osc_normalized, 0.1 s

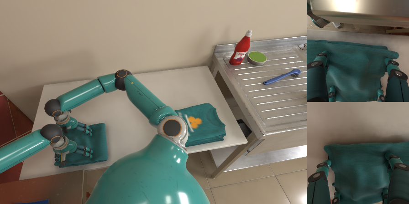R 502 16 25, 0 0 -100, -57 -82 0, 126, tips 0 -75 145, 12 73 147, -12 75 147. L 405 80 26, 0 0 -100, 58 82 0, 126, tips 0 75 145, 12 -74 147, -12 -75 146. Base. Camera -64 35 842, 42 -43 -80, -72 -70 0

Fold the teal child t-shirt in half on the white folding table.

[-0.002, -0.001, 0.036, 0.000, 0.000, 0.000, -1.00, 0.000, 0.000, 0.000, 0.000, 0.000, 0.000, 0.000, -0.008, -0.001, -0.001, 0.000, 0.038, 0.000, 0.000, 0.000, -1.00, 0.000, 0.000, 0.000, 0.000, 0.000, 0.000, 0.000, 0.008, 0.002, 0.000, 0.000, 0.000]
